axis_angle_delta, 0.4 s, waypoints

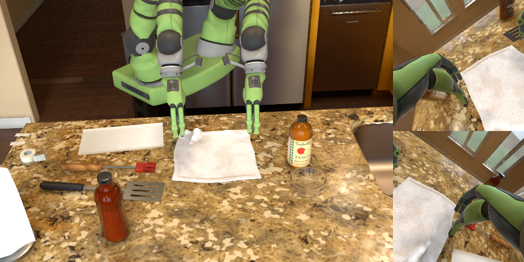R 509 -455 111, 0 0 -100, 70 -71 0, 51, tips 15 8 146, 24 74 144, 6 75 144. L 662 -302 111, 0 0 -100, -71 71 0, 52, tips 15 -8 146, 23 -75 144, 6 -74 144. Camera 1411 -1212 878, -61 56 -56, 70 71 -6

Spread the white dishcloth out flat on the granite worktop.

right position: -1.4 0.2 -9.5; rotation: -0.20 0.02 -0.98 1.5; gripper: 5.2; thumb: 0.0 0.0 0.0; index: 0.0 0.0 0.0; middle: 0.0 0.0 0.0
left position: -1.0 -0.3 -9.4; rotation: -0.18 -0.16 -0.97 1.6; gripper: 5.2; thumb: 0.0 0.0 0.0; index: 0.0 0.0 0.0; middle: 0.0 0.0 0.0
